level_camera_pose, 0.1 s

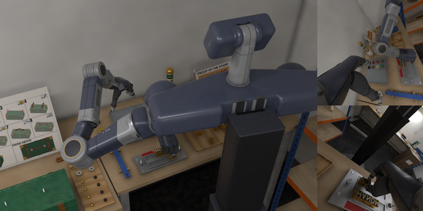R 59 1300 1162, 0 100 -2, 41 -1 -91, 3, tips 15 35 124, 16 60 125, 6 45 62, -10 43 56, -22 42 51. L -141 1042 1207, 0 100 0, -62 0 -79, 96, tips 15 12 123, 21 -106 124, 4 -106 125, -13 -107 122, -28 -104 102. Base. Camera 2147, 0 66 75, 100 0 0
R515825541500600498541499409003t500500500i500500500m500500500r500500500l500500500 L465760552500600500438500421096t500500500i500500500m500500500r500500500l500500500 B500500500

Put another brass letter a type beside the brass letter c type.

R515826541500600498541499409000t501513496i503486495r499500500l501499500
